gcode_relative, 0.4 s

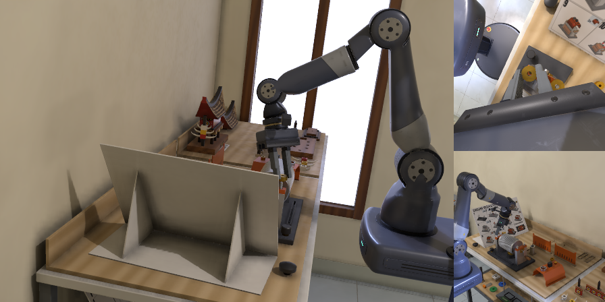R 409 60 185, -27 30 -91, 75 66 0, 25. Base. Camera 350 1411 634, 15 -95 -28, -98 -18 9

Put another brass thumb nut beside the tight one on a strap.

G91 G1 X-0.4 Y-0.4 Z-4.3 A0.0 B0.0 C0.0 S17.0
